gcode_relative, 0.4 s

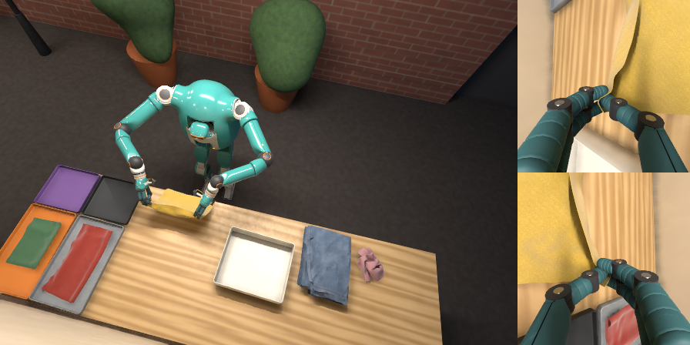R 630 -142 1004, 60 34 -72, 76 0 64, 0, tips 0 -4 146, 12 0 146, -12 5 147. L 631 143 1003, 60 -34 -72, -77 0 -64, 0, tips 0 5 145, 12 -2 146, -12 -5 147. Base. Camera 1102 514 2483, -48 -6 -87, -23 97 5

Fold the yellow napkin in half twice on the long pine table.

T1 G91 G1 X22.3 Y0.9 Z-14.9 A-0.1 B-1.0 C0.0 S0.0
T2 G91 G1 X22.3 Y-1.2 Z-14.2 A0.0 B-1.4 C-0.1 S0.0
